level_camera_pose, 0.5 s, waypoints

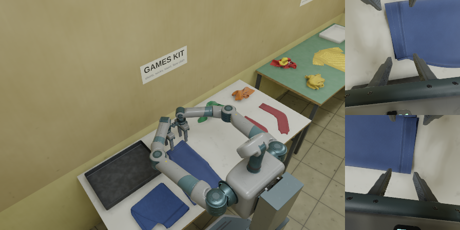R -7 1540 1324, 4 100 -6, -59 7 81, 62. L -116 1539 1240, 5 100 -6, 63 -8 -78, 61. Base. Camera 1625, -4 70 72, 100 6 0
R498885581504600494441507581062 L471885560505600494563492422061 B500500500

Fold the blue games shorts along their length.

R495896583505600493439508579062 L470897563505600494561492421061
